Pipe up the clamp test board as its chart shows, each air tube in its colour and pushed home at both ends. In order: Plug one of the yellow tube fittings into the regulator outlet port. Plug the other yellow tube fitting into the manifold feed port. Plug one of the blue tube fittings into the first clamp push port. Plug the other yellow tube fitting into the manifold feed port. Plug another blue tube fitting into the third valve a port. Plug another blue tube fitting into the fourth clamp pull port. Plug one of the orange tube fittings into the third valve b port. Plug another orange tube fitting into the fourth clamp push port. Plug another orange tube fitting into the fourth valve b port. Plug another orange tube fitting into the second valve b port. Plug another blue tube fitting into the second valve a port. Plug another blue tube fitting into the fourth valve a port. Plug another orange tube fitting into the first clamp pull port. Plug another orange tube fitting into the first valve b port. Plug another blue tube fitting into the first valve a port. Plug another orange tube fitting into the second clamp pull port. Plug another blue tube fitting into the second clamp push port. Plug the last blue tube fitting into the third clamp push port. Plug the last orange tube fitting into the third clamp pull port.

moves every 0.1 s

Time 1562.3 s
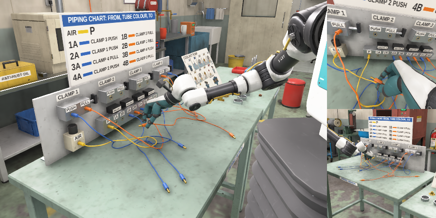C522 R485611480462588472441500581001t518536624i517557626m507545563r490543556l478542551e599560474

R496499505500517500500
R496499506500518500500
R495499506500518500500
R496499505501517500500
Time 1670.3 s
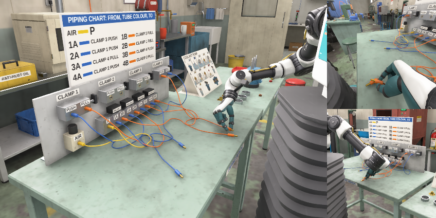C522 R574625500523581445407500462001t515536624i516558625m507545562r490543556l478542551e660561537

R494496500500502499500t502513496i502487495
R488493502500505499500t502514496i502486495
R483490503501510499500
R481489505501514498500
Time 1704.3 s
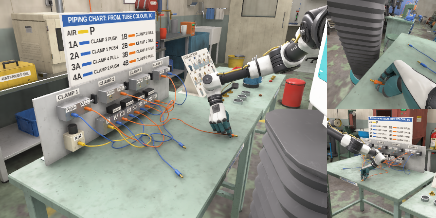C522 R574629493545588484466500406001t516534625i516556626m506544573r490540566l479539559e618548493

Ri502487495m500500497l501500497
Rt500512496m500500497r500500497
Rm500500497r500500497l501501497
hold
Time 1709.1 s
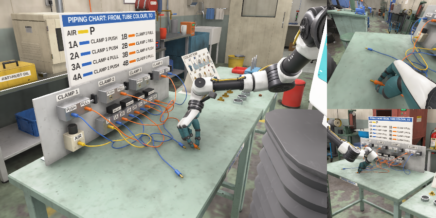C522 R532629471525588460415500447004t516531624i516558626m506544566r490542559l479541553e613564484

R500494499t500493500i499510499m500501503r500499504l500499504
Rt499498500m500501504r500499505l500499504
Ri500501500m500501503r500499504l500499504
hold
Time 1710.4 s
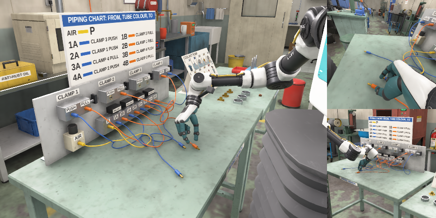C522 R529623471525588460415500447013t515527624i515567625m507544573r490540566l478539560e611562485

R479495502
R479498501
R484501500
R489502500
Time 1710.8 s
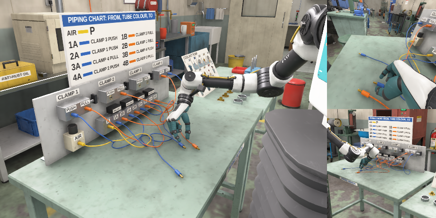C522 R521622472526588460415500447013t515527624i515567625m507543574r490540566l478539560e602568481

hold
hold
hold
R500498499
hold
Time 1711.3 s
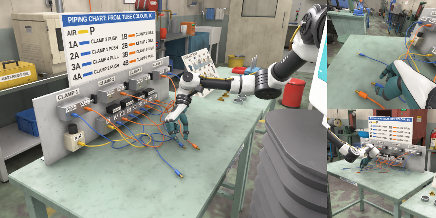C522 R520623472526588460415500447013t515527624i515567625m507543574r490540566l478539560e600569480

R500502500
R500508502
R500511502
R500510500
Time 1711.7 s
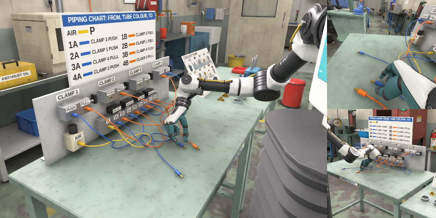C522 R519627473526588460416500447013t515527624i515567625m507543574r490540566l478539560e599570478

R500507499
R500505499
R501503499
R501502499
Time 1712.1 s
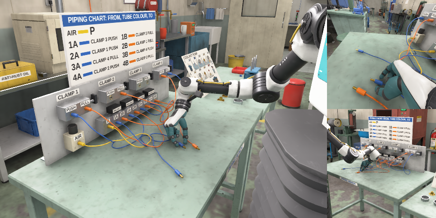C522 R519629473526588460416500446013t515527624i515567625m507543574r490540566l478539560e598571477

hold
Rt499499500
Ri499500500
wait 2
Rt499503500i500495500
hold
R501502499500501499500t499504500i500495500
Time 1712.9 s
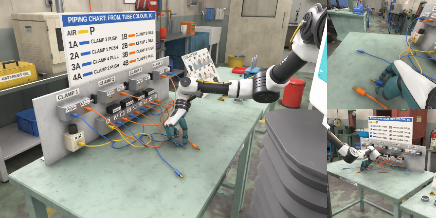C522 R519629473525588460416500446010t516529624i515564626m507543574r490540566l478539560e598572477

Rt499504500i500494500
Rt499504500i500494500
Rt500504500i501493500
Rt500504500i501492499
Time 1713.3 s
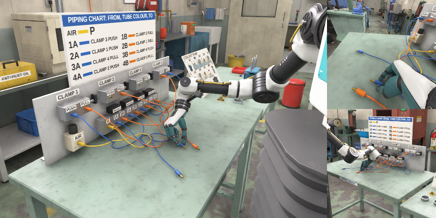C522 R519629473525588459415500447003t515533624i516559626m507543574r490540566l478539560e598572477

Rt500504500i501492499
Rt499500500i500495499
Rt500504499i501493498l500500499
Rt500508497i502489496m500500497r500500497l501500497
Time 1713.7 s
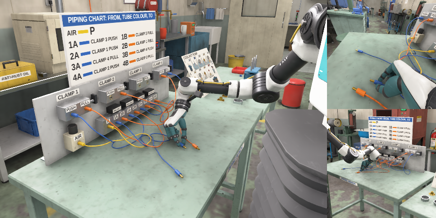C522 R519629473526588460415500447001t516533624i516557626m507543574r490540566l478539560e598572477

Rt500511496i502487495
Rm500500497l501501497
Rt500511497i502487496m500500497r500500497l501500497
Rm500500497
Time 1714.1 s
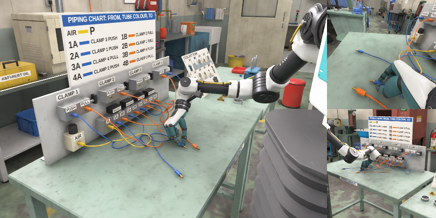C522 R519629473526588460415500447000t516534624i516555626m507544570r491540562l479540556e598572477

Rm500500497r500500497l500500498
hold
Rm500500497r499500497l500500498
R502501499
R502499499m500500497r500501498l500501498
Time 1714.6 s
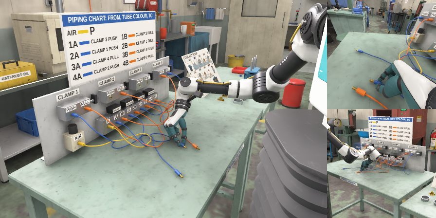C522 R519629473526588460415501447000t516534624i517555626m507544565r490540558l479539553e598572477

R502498499
R501497498
R501495498t501509498i501492497m500501499r499501499l500501499
R501494498t501506499i500495498m500501500r499502499l500501500
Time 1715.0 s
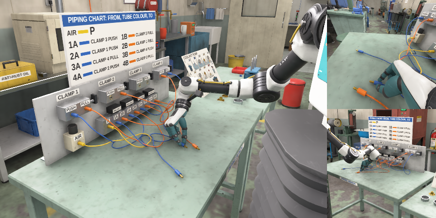C522 R520628473526588460415501447001t515534624i517555626m507544563r490542557l479541551e599571477

R500493499m500501501r499501501l500500501
R500493499t501506498m500500502l500500502
R503493498500498500500m500500502
R506494497500497500500
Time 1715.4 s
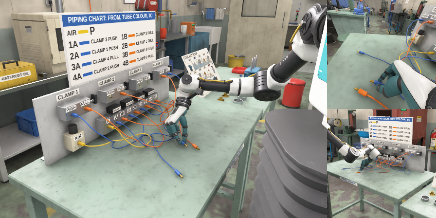C522 R520626473527588460416501446001t515534624i516556626m507544565r489542558l478541553e599570478

R509494496500496500500
R512494495500495500500m500500501r500499501l501499501
R514495494500494500500
R514496494500493500500
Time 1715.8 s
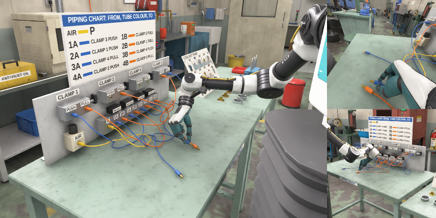C522 R525624471529588462420501440001t515534624i516556626m507545566r490541559l479540554e603569480

R514497494500493500500
R513498494500493500500
R513499494500494500500
R513499494500494500500
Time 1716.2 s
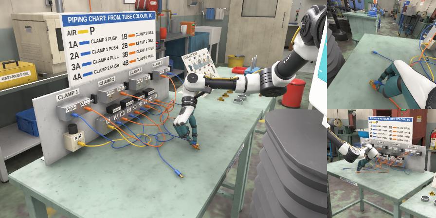C522 R531624469533588465426501432001t515534624i516556626m507545567r490541559l479540554e606567481

R512499494500494500500
R510499494500494500500
R508499495500496500500
R505500497500497500500
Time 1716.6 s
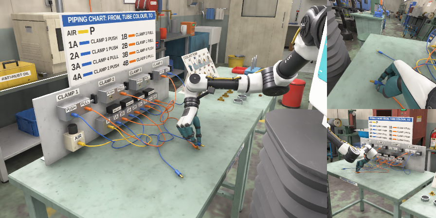C522 R535624468535588468431501427001t515534624i516556626m507545567r490541559l479540554e608567482

R501500500
R496499502
R494498504
R493498504
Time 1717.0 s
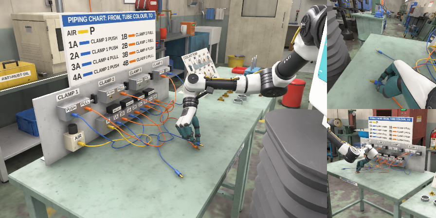C522 R533624469535588468432500427001t515534624i516555626m507545567r490541559l479540554e606568481

R495499503
R497499502
hold
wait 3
R500500499
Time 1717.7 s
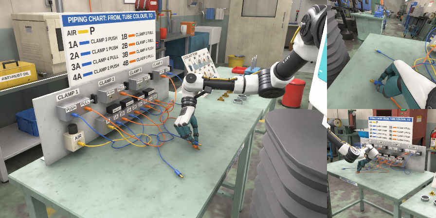C522 R532625470535588468432501427001t515534624i516555626m507545567r490541559l479540554e604568481

hold
R500500499
R500500499
hold
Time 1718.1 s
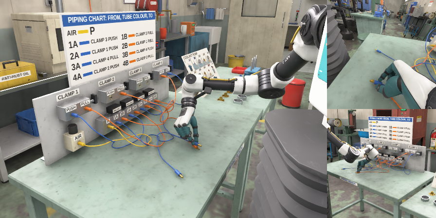C522 R532625470535588468432501427001t515534624i516555626m507545567r490541559l479540554e604569480

hold
hold
Rt501503499i500497499
Rt499500500i500499500
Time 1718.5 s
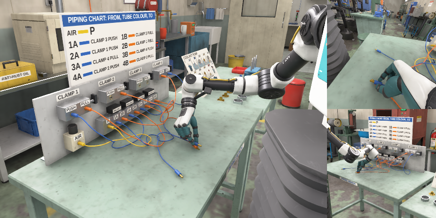C522 R532625470535588468432501427002t515534624i516556626m507545567r490541559l479540554e604569480

Rt500498500i500502500
Rt500497500i500503500
hold
hold
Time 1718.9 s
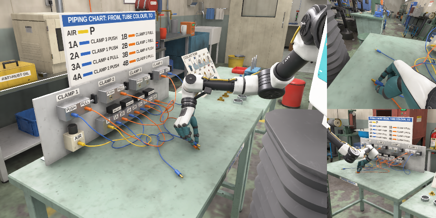C522 R532625470535588468432501427006t515531624i516558626m507545567r490541559l479540554e604569480

Rt500502500i499503500m500500502r500500502l500500502
Rm500501503r500498503l500498503
Ri500502499m499501503r501498503
Rm499500502r500499503l501499503
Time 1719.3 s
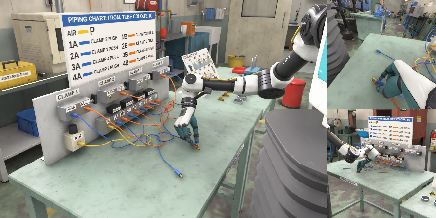C522 R532625470535588468432501427005t515533624i516560626m506545570r490539563l478538557e604569480

R501499499m500500502r500500502
Rm500500502r500500502
R501500499m500500502r500500502l500500501
hold
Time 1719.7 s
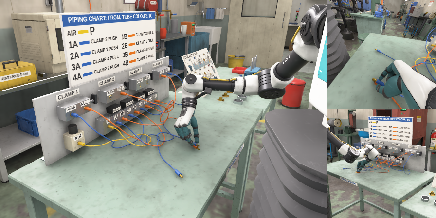C522 R532626470535588468432500427005t515533624i516561625m506545572r490539565l479538559e604569480

R500501499m500499501r500501501l500501501
Rm500499501
hold
Rm500499501
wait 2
R499499500500503500500
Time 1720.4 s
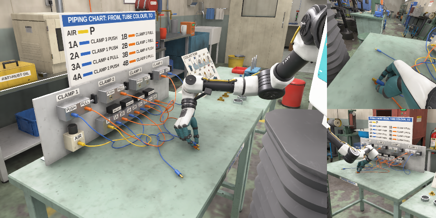C522 R532626470535588468432501427004t515533624i516561625m506544574r490540566l479539560e604569480

R499500501500507500500
R499500502500509500500
R499499501500508500500
R499499500500505500500
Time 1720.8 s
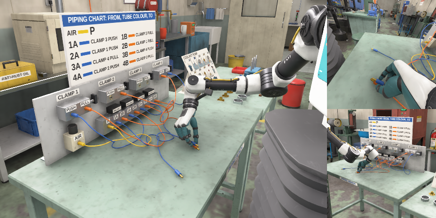C522 R531627471532588464425500434004t515533624i516561625m506544574r490540566l479539560e606567481

hold
hold
hold
hold
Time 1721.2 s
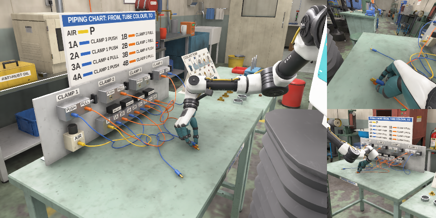C522 R531627471531588464424500436004t515533624i516561625m506544574r490540566l479539560e607567482

Rt500504500i500496500
Rt500505500
Ri500496500
Rt500502499i500498499
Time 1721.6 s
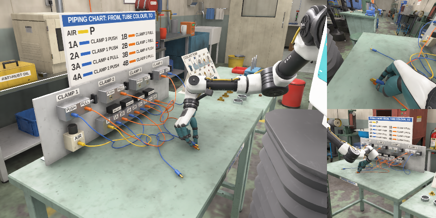C522 R531627471531588464424500436002t515535625i516560626m506544574r490540566l479539560e607567482

Rt500506498i501493498m500500499r500500499l500500499
Rt501510496i502489496m500500497r500500497l500500497
Rt501511496
R500498499t501511496i502489496m500500497r500500497
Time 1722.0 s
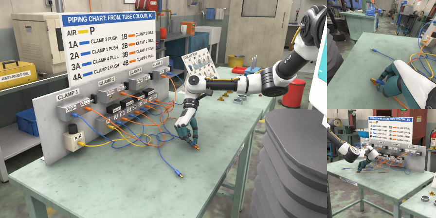C522 R531627471531588464424500435000t515536624i516558625m506544572r490540563l479539557e607567482

Rt501511497m500500497r500500497l501501498
Rm500500497l501501498
Rm500500497r500500497l501501498
Rm500500497r500500497l500500498
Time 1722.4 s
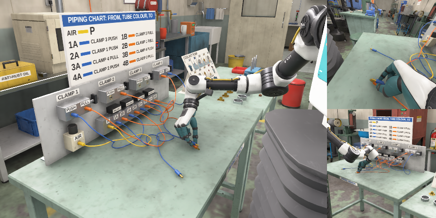C522 R531627471531588464424500436000t515536624i516558625m506544568r490540561l479540555e607567482

hold
Rm500500497r500501497l500500498
hold
hold
R500498499m500501498r499501499l500501499
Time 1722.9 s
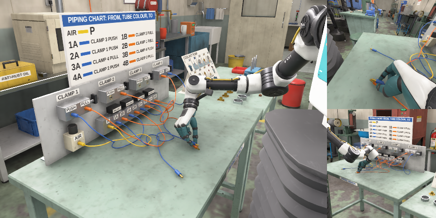C522 R531627471531588464424500436000t515536624i516558625m506544564r490541557l479540552e607567482

R501496499
R501495499
R501494499r500502499l500501499
R500492499
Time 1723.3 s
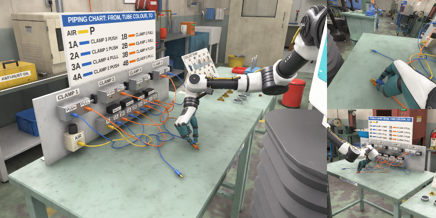C522 R532625471531588464424500435001t515536624i516558625m507545563r490543556l478542551e607566483

R500491499
R500493499
hold
hold
hold
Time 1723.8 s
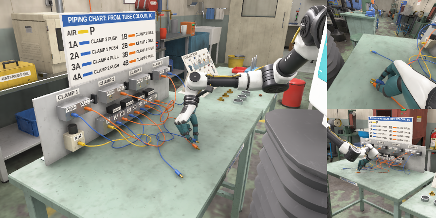C522 R531623471531588464424500436001t515536624i516558625m507545563r490543556l478542551e608565484

R495498497500503499500t503513496i502488496
R489496494499508499500t503514495i502487495
R483494492499512498500t502514495
R481493492498515498500
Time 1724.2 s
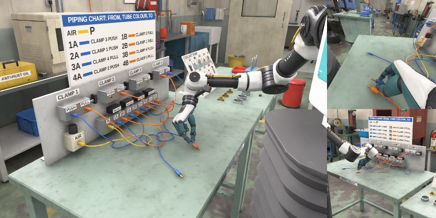C522 R528622469529587460418501443000t516536624i516558625m507545563r490543556l478542551e607566483

R481493492498517498500
R483492493498518498500
R485492494498518497500
R486492495498517497500
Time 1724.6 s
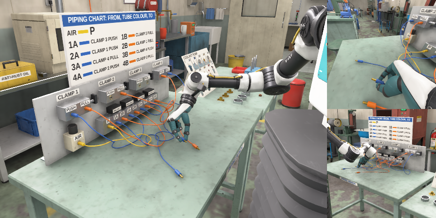C522 R521620466522585452408503462000t516536624i516558625m507545563r490543556l478542551e609566483

R486492495499517498500
R487493495499517498500
R488492495498518497500
R488492496498518497500
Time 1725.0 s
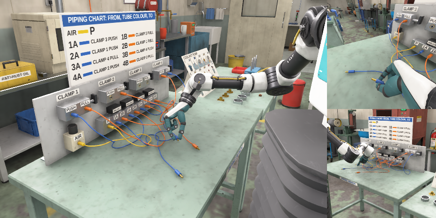C522 R515617465513583446401506485000t516536624i516558625m507545563r490543556l478542551e611566482

R488492496498517498500
R488492497498517498500
R489491497498517497500
R490491497498517497500
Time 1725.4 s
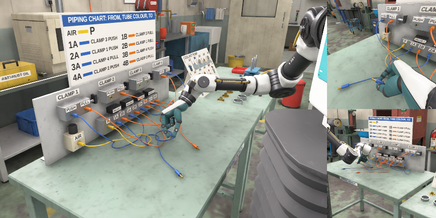C522 R509614463501581441401510513000t516536624i516558625m507545563r490543556l478542551e613568480

R490492498498517497500
R490492499498517498500
R490490499498517498500
R491490499498518497500
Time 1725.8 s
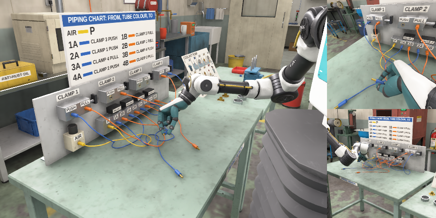C522 R504611463489579440408514536000t516536624i516558625m507545563r490543556l478542551e614572476

R490490500499518497500
R490491500499517497500
R490490500498517497500
R491490501498517497500
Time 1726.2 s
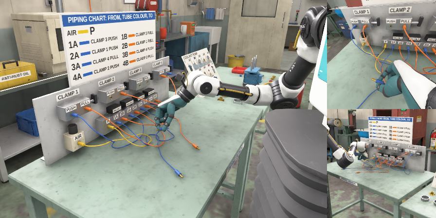C522 R500607464477578442420519557000t515536624i516558625m507545563r490543556l478542551e611578470

R491491501498517497500
R491491501498517498500
R491490502498517498500
R491490503499517497500
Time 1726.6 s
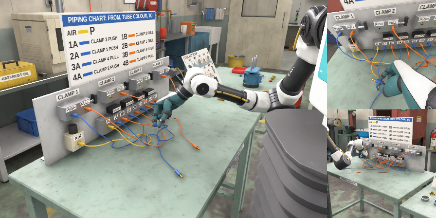C522 R496603465466577446437524574000t515536624i516558625m507545563r490543556l478542551e606583462

R490490503499517497500
R490491503498517497500
R491491503498517497500
R491492504498517497500
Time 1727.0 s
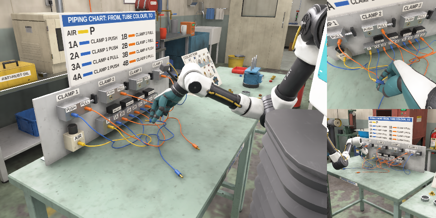C522 R492600467457577453458529586000t515536624i516558625m507545563r490543556l478542551e597587454

R491492504499517497500
R491492504499518497500
R490491504498517497500
R490491505498517497500
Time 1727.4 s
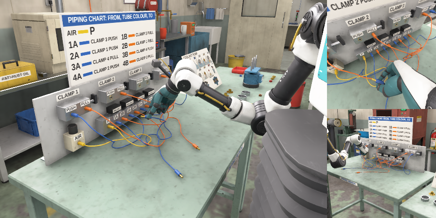C522 R487597470450578463482532593000t515536624i516558625m507545563r490543556l478542551e586589445

R490491506498517497500
R490491506499518497500
R489491506499517497500
R489491507498517497500
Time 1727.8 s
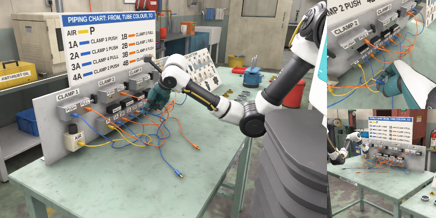C522 R483594473445580474507535593000t515536624i516558625m507545563r490543556l478542551e575587440

R488492508498517498500
R489492508499516498500
R493494505500510498500
R498496501500504499500
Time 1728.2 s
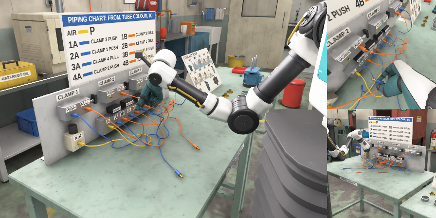C522 R478592477444581484527537589000t515537624i516558625m507545563r490543556l478542551e565582437

hold
hold
hold
R496497501500501500500
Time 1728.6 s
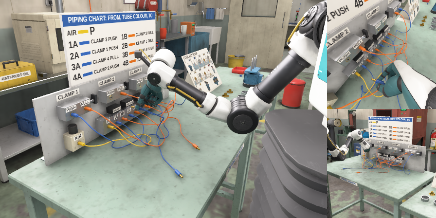C522 R478592477443581484527537589000t515537624i516558625m507545563r490543556l478542551e565582437

R491496504500503500500
R486494507500506500500
R483493509499509499500
R482493510499510499500
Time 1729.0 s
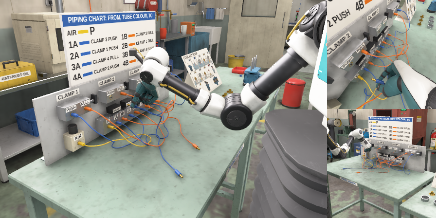C522 R473591480443581488535537586000t515537624i516558625m507545563r490543556l478542551e559578437

R482494511499510500500
R482494510500508500500
R482495510500506500500
R483496509
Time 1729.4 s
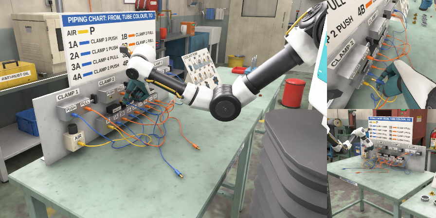C522 R465589485442582493544538581000t515537624i516558625m507545563r490543556l478542551e550571438

R486497508
R489497506
R493497504
R497497501
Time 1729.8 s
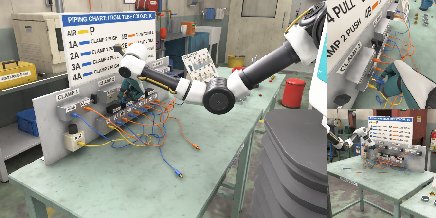C522 R459589488442582494545538581000t515537624i516558625m507545563r490543556l478542551e546566439

hold
hold
hold
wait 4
R497497501499502498500
